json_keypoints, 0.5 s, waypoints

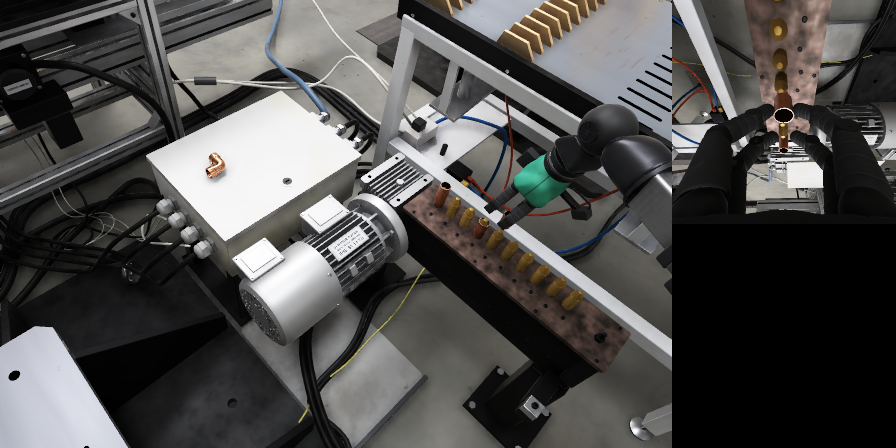R 607 -245 126, 26 0 -96, 0 100 0, 20, tips 18 -18 147, 18 18 147, -18 15 147, -18 -15 147. Camera 473 386 759, 39 -46 -80, -68 -73 9
{"arm": {"points": [575.0, -244.5, 241.6, 606.5, -264.4, 125.8, 606.6, -224.8, 125.8], "thumb": [18.4, -17.8, 146.8], "index": [18.4, 17.8, 146.9], "middle": [-18.4, 14.7, 146.6], "ring": [-18.4, -14.6, 146.7]}}

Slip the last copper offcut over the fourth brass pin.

{"arm": {"points": [507.1, -245.7, 241.7, 538.2, -264.5, 125.8, 538.3, -227.2, 125.8], "thumb": [18.4, -16.8, 146.6], "index": [18.4, 16.4, 146.6], "middle": [-18.4, 14.6, 146.7], "ring": [-18.4, -14.4, 146.7]}}
